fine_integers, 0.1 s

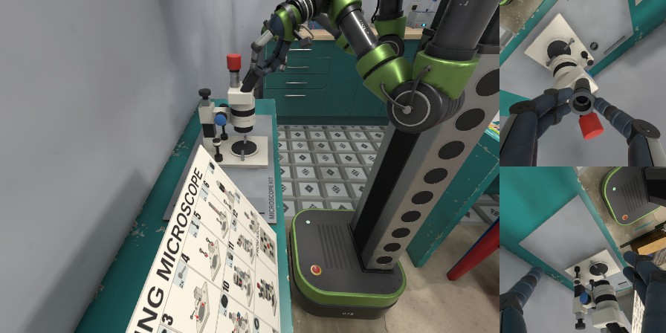R 391 -264 1022, 17 30 -94, -87 49 0, 109, tips 0 -64 146, 12 62 147, -12 63 147. L 410 31 1098, 54 -2 -84, 60 71 37, 27, tips 0 23 145, 12 -21 146, -12 -22 146. Base. Camera 394 696 1279, 6 -78 -62, -100 -6 -2
39126,-26381,102195,-14327,24399,2554,10927,0,-6369,14560,1151,6245,14714,-1151,6290,14696,41029,3065,109761,9970,23941,2655,2706,0,2278,14471,1152,-2064,14607,-1151,-2212,14582,0,0,0

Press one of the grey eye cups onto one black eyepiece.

39144,-26395,102180,-14329,24402,2551,10966,0,-6330,14544,1152,6229,14693,-1151,6264,14675,41355,3047,109268,9957,23922,2664,1226,0,1147,14051,1152,-1156,14353,-1152,-1272,14321,10,-15,-4
